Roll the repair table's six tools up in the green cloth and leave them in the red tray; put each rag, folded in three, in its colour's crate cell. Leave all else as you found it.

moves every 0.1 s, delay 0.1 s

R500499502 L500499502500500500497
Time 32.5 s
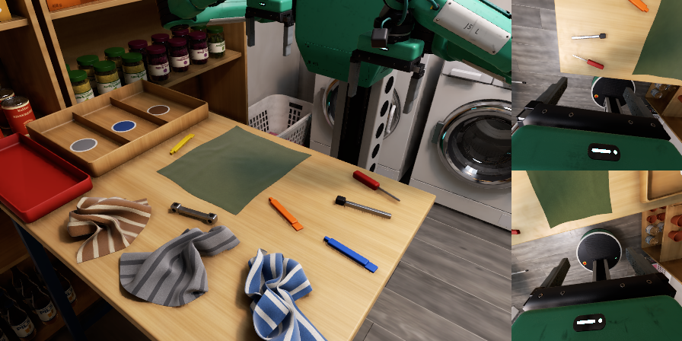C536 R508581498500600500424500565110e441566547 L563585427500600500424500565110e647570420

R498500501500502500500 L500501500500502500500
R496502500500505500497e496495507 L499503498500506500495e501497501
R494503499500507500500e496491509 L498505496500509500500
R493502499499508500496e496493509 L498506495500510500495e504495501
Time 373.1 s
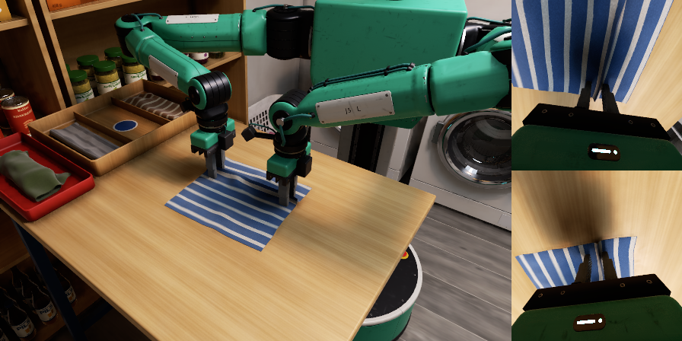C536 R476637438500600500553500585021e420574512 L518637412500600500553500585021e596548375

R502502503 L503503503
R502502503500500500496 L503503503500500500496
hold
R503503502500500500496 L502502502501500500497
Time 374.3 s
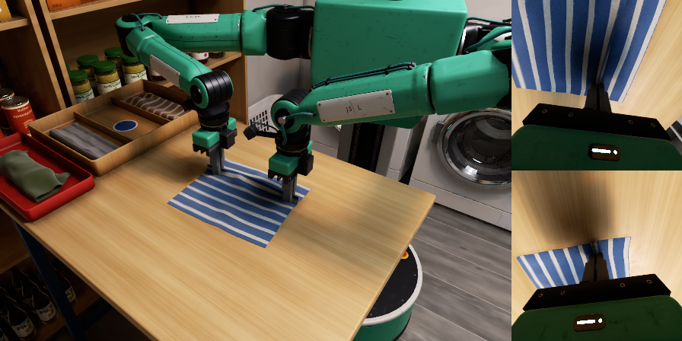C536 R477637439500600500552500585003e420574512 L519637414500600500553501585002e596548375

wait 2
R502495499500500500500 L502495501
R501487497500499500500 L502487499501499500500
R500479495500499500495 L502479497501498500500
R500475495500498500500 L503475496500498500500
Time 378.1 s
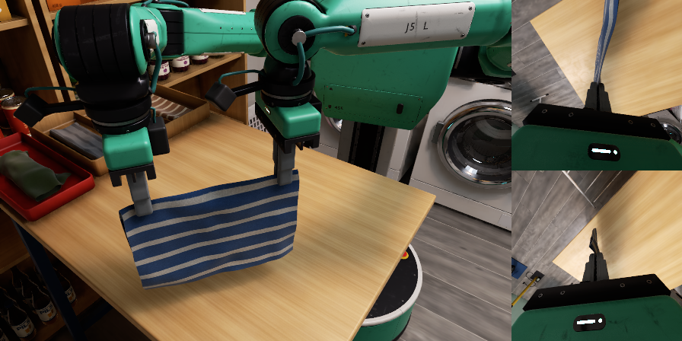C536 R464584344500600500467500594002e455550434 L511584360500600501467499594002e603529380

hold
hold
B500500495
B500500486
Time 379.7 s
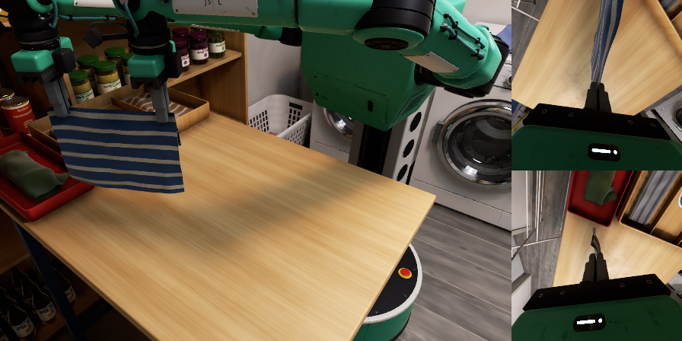C536 R406584419500600500514500599002e439550504 L455584412501600500514500599002e545529387

B498499424
B499499427
B499500430
B498500435
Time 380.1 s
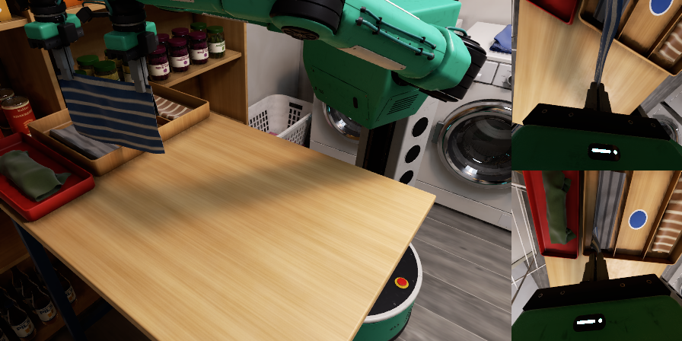C536 R391584464500600500537500593002e444550539 L438584445501600500537500593002e519529400

B498500441
B499500449
B499500457
R501499499501500500500 B499499466
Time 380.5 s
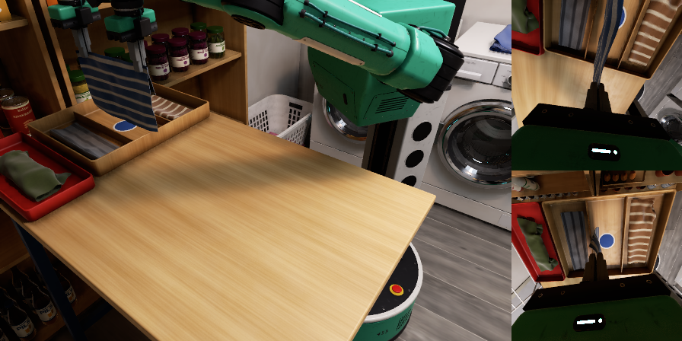C536 R388583500500600500553500585002e453550564 L430584474501600500553500585002e502529414

B500500474
B500500484
hold
hold
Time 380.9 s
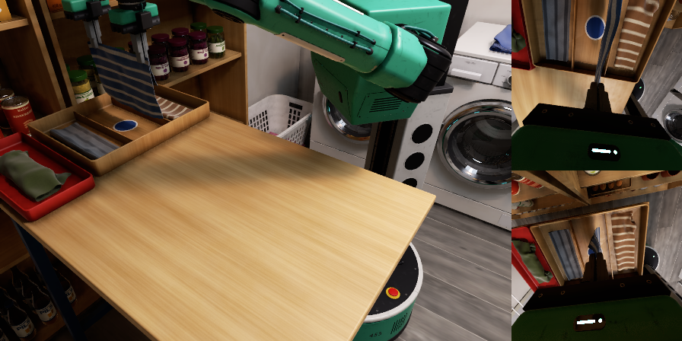C536 R388584517500600500560500580002e458550575 L428584487501600500560500580002e495529422

hold
hold
hold
hold
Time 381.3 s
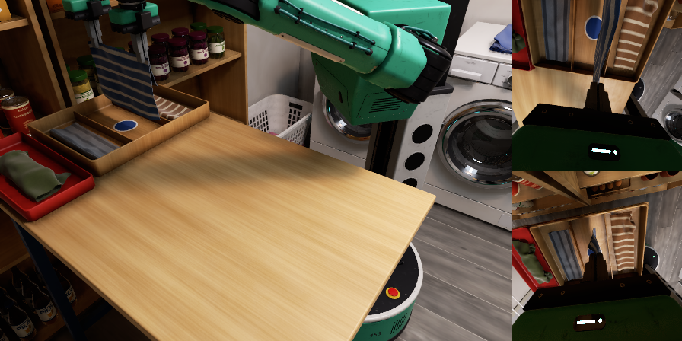C536 R388584517500600500560500580002e459550575 L428584487501600500560499580002e495529422

hold
hold
hold
hold
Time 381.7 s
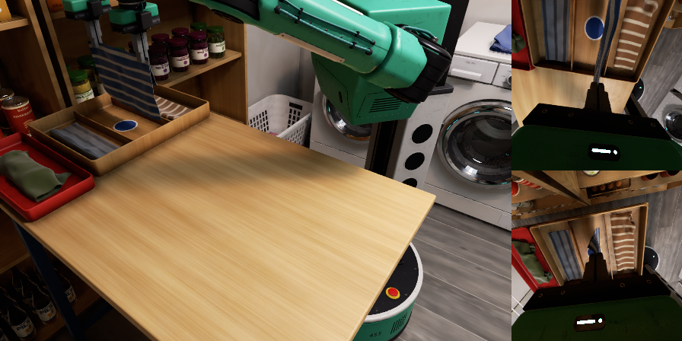C536 R388584517500600500560500580002e459550575 L428584487501600500560500580002e495529422

hold
hold
hold
hold
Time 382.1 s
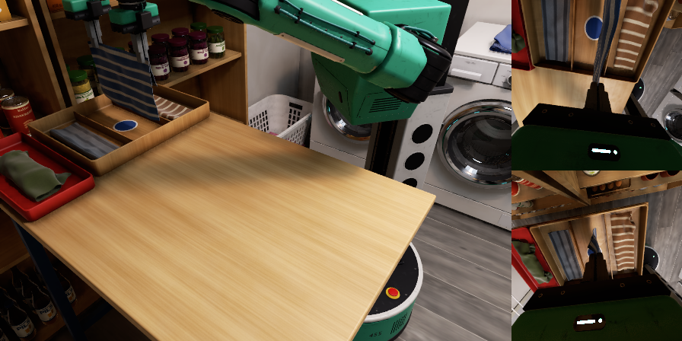C536 R388584517500600500560500580002e458550575 L428584487501600500560500580002e495529422

hold
hold
hold
hold
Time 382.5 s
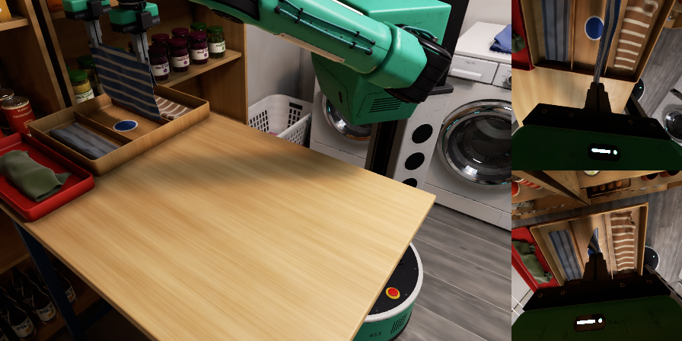C536 R388584517500600500560500580002e458550575 L428584487501600500560500580002e495529422

hold
hold
hold
hold
